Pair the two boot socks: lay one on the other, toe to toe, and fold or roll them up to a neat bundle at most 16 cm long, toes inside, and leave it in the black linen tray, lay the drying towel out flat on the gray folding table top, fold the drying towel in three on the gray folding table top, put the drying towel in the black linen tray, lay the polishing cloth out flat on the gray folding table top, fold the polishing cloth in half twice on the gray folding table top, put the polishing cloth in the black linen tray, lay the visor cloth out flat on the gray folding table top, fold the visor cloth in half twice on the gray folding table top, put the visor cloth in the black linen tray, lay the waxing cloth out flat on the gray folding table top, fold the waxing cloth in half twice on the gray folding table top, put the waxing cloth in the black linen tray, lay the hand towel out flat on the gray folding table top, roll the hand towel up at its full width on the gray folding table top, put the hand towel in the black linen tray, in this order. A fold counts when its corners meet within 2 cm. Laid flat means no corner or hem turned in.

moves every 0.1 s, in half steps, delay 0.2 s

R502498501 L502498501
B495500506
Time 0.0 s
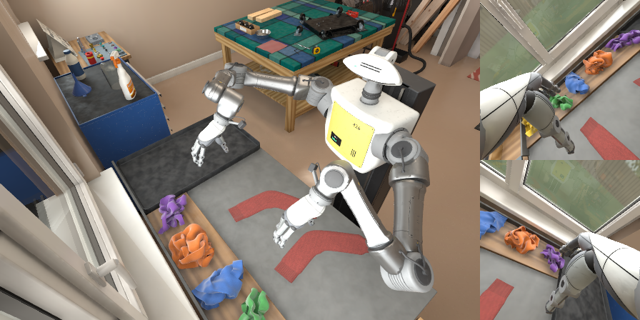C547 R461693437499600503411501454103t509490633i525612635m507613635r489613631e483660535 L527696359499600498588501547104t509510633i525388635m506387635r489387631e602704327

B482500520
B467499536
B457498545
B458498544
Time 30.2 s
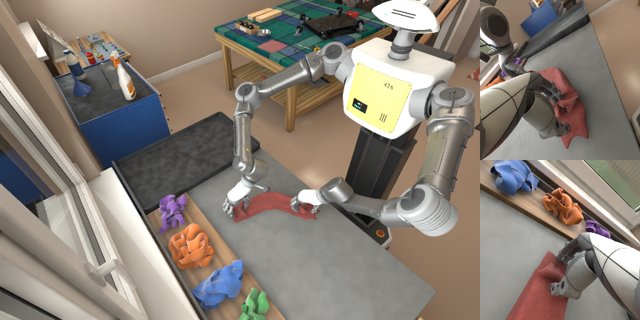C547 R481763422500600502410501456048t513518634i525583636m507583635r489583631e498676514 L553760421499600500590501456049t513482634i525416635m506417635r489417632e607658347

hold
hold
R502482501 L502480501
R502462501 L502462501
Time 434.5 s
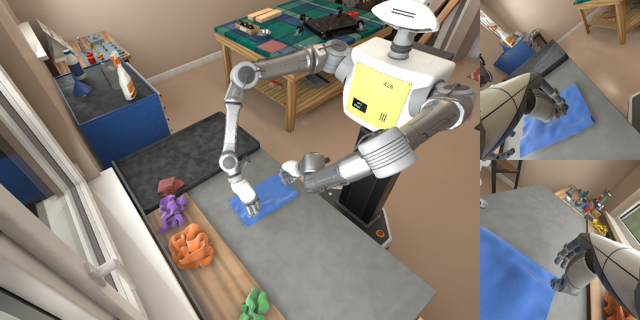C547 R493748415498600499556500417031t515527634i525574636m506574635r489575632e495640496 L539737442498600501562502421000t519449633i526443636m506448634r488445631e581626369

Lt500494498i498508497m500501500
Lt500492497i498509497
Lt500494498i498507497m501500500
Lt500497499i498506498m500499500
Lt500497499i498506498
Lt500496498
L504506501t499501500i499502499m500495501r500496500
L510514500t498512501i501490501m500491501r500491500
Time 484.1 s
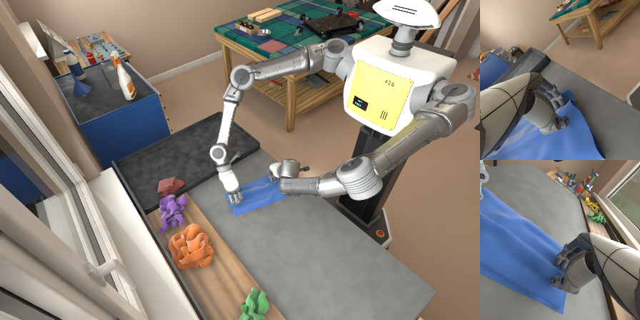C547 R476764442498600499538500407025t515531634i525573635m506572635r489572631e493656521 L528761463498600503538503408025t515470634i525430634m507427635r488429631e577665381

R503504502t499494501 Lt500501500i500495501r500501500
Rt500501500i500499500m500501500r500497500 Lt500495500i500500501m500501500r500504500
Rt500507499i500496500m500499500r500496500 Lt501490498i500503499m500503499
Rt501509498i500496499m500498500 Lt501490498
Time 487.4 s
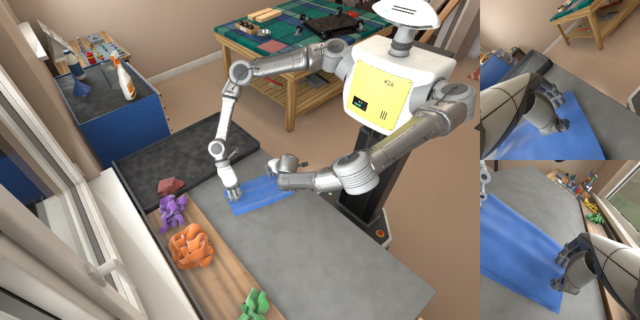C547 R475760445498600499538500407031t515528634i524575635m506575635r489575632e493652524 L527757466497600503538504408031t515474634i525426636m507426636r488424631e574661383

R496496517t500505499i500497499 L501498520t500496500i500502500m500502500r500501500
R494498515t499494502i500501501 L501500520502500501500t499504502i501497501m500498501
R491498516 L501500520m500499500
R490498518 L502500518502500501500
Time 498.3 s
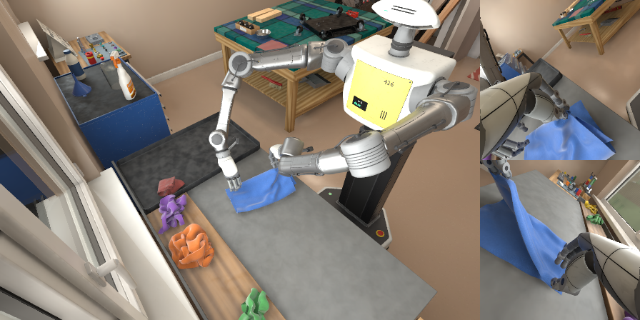C547 R476757456498600499538500407029t515528634i525573635m507574635r489574631e493648534 L529732463497600503538504408000t517458636i528446636m508445636r489449631e574636378

R504496501 L502488497t503472489
R504496501 Lt503472489
Lt503472489
Lt503472489
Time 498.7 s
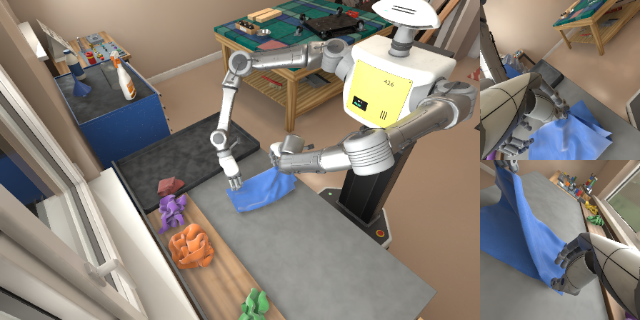C547 R477756456498600499538500407029t515528634i525573635m507574635r489574631e493647535 L529729462497600503538504408000t517458636i528446636m508445636r489449631e575633377

Lt503472489
Lt503472489
Lt503472489
Lt503472489
R506498502 Lt503472489
R510500507 Lt503472489
R512502511502500501500 Lt503472489
R514504512 Lt503472489
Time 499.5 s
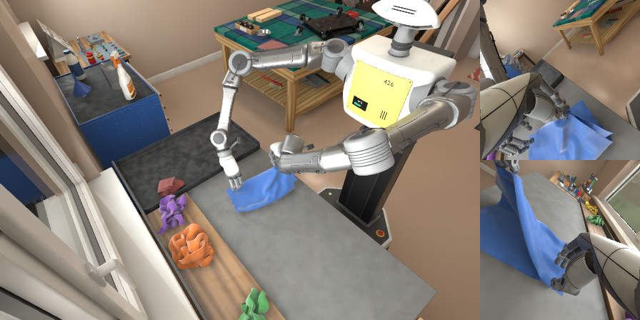C547 R477756456498600499538500407029t515528634i525573635m507574635r489574631e493647535 L529729462497600503538504408000t517458636i528446636m508445636r489449631e575633377

R515506510 Lt503472489
R514508508 Lt503472489
R513508506502500501500 Lt503472489
R509510504 Lt503472489
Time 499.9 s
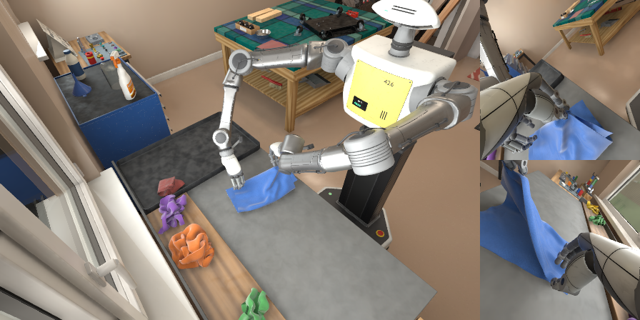C547 R479757459497600500538501407029t515528634i525573635m507574635r489574631e493647537 L529729462497600503538504408000t517458636i528446636m508445636r489449631e575633377

R508510503 Lt503472489
R506512502 Lt503472489
R506512502 Lt503472489
R507514500 Lt503472489
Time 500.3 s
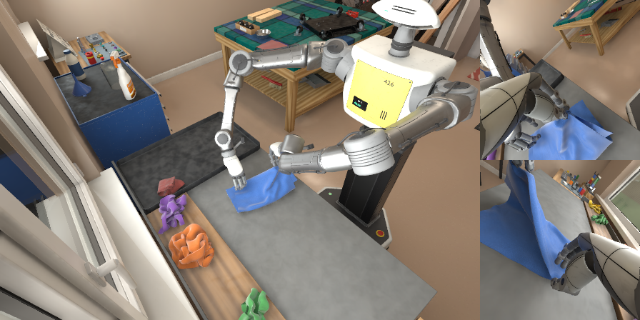C547 R481760460497600500538501407029t515528634i525573635m507574635r489574631e493648538 L529729462497600503538504408000t517458636i528446636m508445636r489449631e575633377

R506512499 Lt503472489
R504508498 Lt503472489
Lt503472489
R503500500 Lt503472489
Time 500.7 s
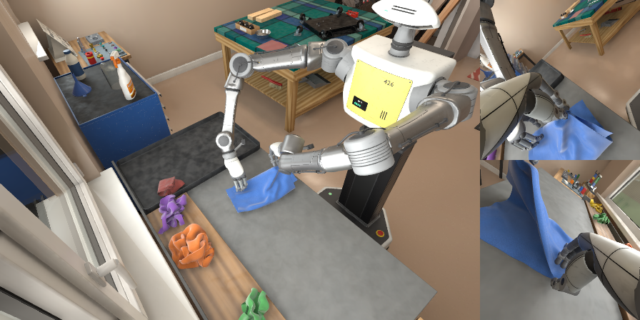C547 R482763460497600500538501407029t515528634i525573635m507574635r489574631e494651537 L529729462497600503538504408000t517458636i528446636m508445636r489449631e575633377

Lt503472489
Lt503472489
Lt503472489
Lt503472489
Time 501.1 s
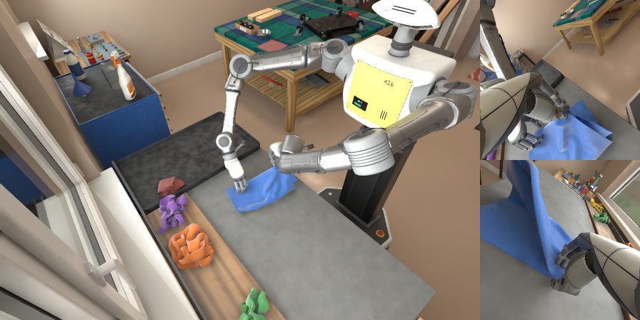C547 R482764460497600500538501407029t515528634i525573635m507574635r489574631e494652537 L529729462497600503538504408000t517457636i528446636m508445636r489449631e575633377

Lt503472489
R503500500 Lt503472489
Lt503472489
R503500500 Lt503472489
Lt503472489
Lt503472489
Lt503472489
Lt503472489
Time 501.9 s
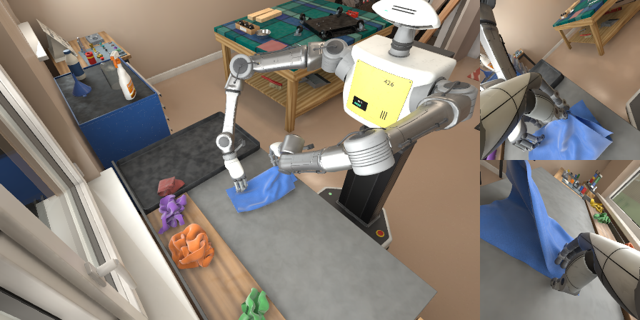C547 R482764460497600500538501407029t515528634i525573635m507573635r489574631e494652537 L529729462497600503538504408000t517457636i528446636m508445636r489449631e575633377

Lt503472489
Lt503472489
Lt503472489
R502496501496500499500m499501500 Lt503472489
R502494504491500496500 Lt503472489
R505492506487502494500 Lt503472489
R507490505485500494500 Lt503472489
R505492506482500495500m501499500 Lt503472489
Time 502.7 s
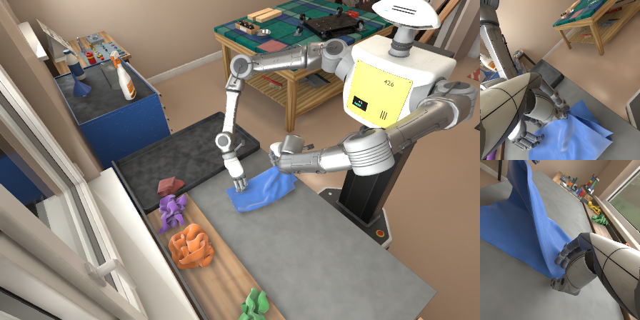C547 R482764460499600496538497407030t515528634i525573635m506574635r489574631e494653540 L529729462497600503538504408000t517458636i528446636m508445636r489449631e575634377

R505494506482500495500 Lt503472489
R507498507483500493500 Lt503472489
R508498506483500493500 Lt503472489
R510498507483500493500 Lt503472489
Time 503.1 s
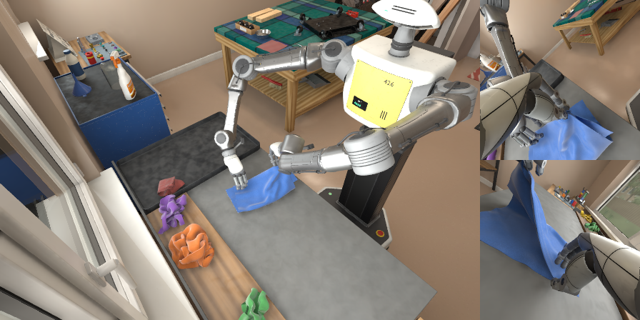C547 R483762461504599484537483409029t515528634i525573635m507574635r489575631e497659547 L529729462497600503538504408000t517458636i528446636m508445636r489449631e575633376

R510498507485500494500 Lt503472489
R508500506488500496500 Lt503472489
Lt503472489
R504498501497500500500 Lt503472489
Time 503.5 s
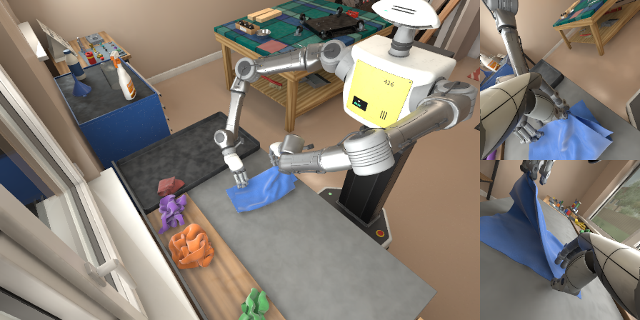C547 R484762462509596473536471411029t515528634i525573635m507573635r489575631e499664552 L529729462497600503538504408000t517458636i528446636m508445636r489449631e575634376

Lt503472489
Lt503472489
Lt503472489
Lt503472489
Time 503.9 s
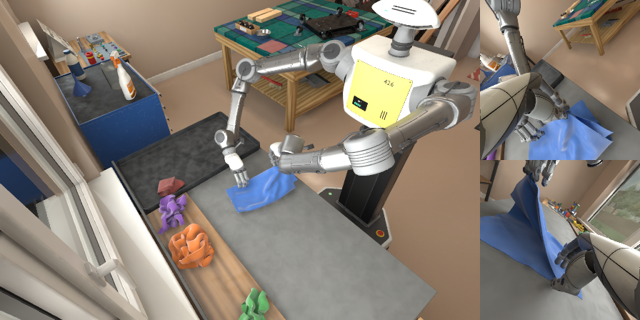C547 R485762462509595470536469412029t515528634i525573635m507573635r489575631e500666553 L529729462497600503538504408000t517458636i528446636m508445636r489449631e575634376

Lt503472489
R506498499 Lt503472489
R510498500 Lt503472489
R512498501 Lt503472489
R513498502 Lt503472489
R512498501 Lt503472489
Lt503472489
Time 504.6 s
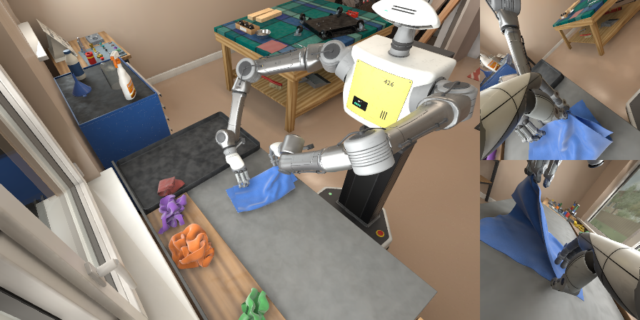C547 R486763462509595471536469412029t515528634i525573635m507573635r489575631e501666554 L529729462497600503538504408000t517458636i528446636m508445636r489449631e575634376

Lt503472489
Lt503472489
Lt503472489
Rt500503500i500497500m500497500r500497500 Lt503472489
R504498498t501504500i500496500m500495500r500495500 Lt503472489
Ri500496500 Lt503472489
R503498495t501504500i500496500m500495500r500495500 Lt503472489
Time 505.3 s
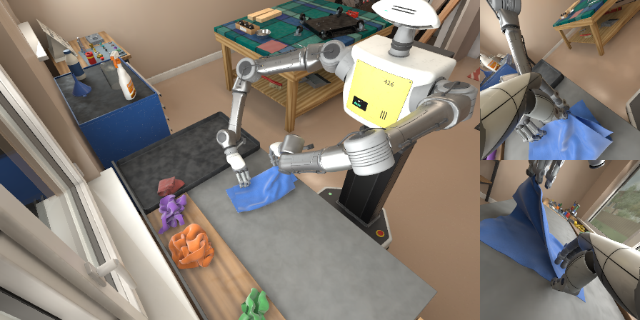C547 R487763462509595471536469412028t515528634i525573635m507573635r489574631e501666554 L529729462497600503538504408000t517458636i528446636m508445636r489449631e575634376

R503498495502500501500i500496500m500495500r500495500 Lt503472489
R503500495t500503500i500496500m500495500r500495500 Lt503472489
Rt500503500i500496500m500495500r500495500 Lt503472489
R504498498502500501500t501503500i500496500m500495500r500495500 Lt503472489
